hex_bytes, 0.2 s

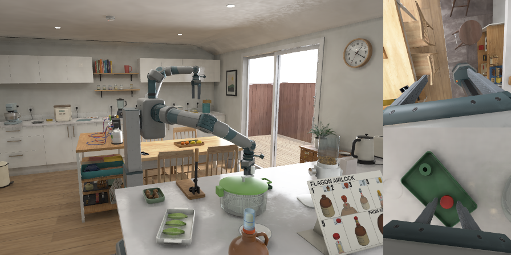R 355 650 1611, 0 100 0, -50 0 -86, 59. L 41 142 2509, 0 100 0, 36 0 -93, 128. Base. Camera 680, 0 17 99, 100 1 0

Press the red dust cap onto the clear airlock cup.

809800845800800800890804801801800800800000800800800
